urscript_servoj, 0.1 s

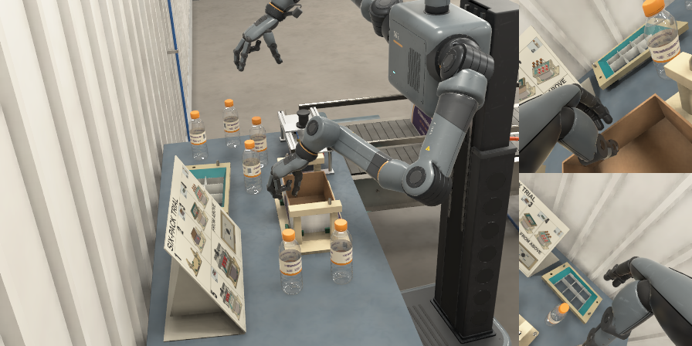R joints 71 101 -50 122 -93 70 -134, 484 -222 1210, 1 1 -100, 100 0 1, 96, tips 17 -11 122, 29 104 124, 6 106 125, -13 40 67. L joints 30 34 -66 114 7 -76 69, 483 -3 894, -1 -2 -100, -98 17 1, 26, tips 17 -26 124, 25 -68 125, 6 -68 124, -13 -40 66. Torso joints 735. Base. Camera 864 1546 1877, -17 -85 -50, -97 24 -8
servoj([1.2305, 1.7567, -0.8707, 2.1357, -1.6253, 1.2187, -2.3376]) # right
rq_move(0) # right
set_thumb([0.017, -0.011, 0.122]) # right
set_index([0.029, 0.104, 0.124]) # right
set_middle([0.006, 0.106, 0.125]) # right
set_ring([-0.013, 0.040, 0.067]) # right
servoj([0.5200, 0.5877, -1.1500, 1.9854, 0.1184, -1.3301, 1.2127]) # left
rq_move(186) # left
set_thumb([0.017, -0.026, 0.124]) # left
set_index([0.025, -0.068, 0.125]) # left
set_middle([0.006, -0.068, 0.124]) # left
set_ring([-0.013, -0.040, 0.066]) # left
set_torso([0.735])
set_base([0.000, 0.000, 0.0000])

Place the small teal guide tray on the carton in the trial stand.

servoj([1.1938, 1.6521, -0.9180, 2.0900, -1.7649, 1.1919, -2.2711]) # right
set_thumb([0.017, -0.010, 0.123]) # right
set_index([0.029, 0.103, 0.125]) # right
set_middle([0.006, 0.104, 0.125]) # right
set_ring([-0.013, 0.040, 0.066]) # right
servoj([0.5518, 0.6357, -1.0826, 2.0990, 0.2035, -1.4215, 1.1789]) # left
set_base([0.000, 0.000, 0.0002])
